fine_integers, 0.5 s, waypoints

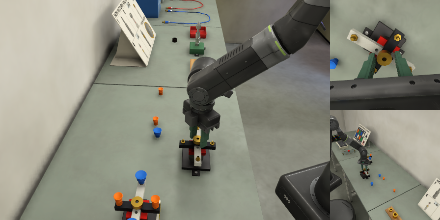R 371 -279 946, 0 0 -100, -26 96 0, 38. Base. Camera 656 263 1522, -25 -75 -61, -95 31 0
37120,-27862,94631,4165,-31120,-34,3793,0,0,0

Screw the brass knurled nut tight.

37115,-27853,94624,19823,-24328,-66,3793,4,7,0
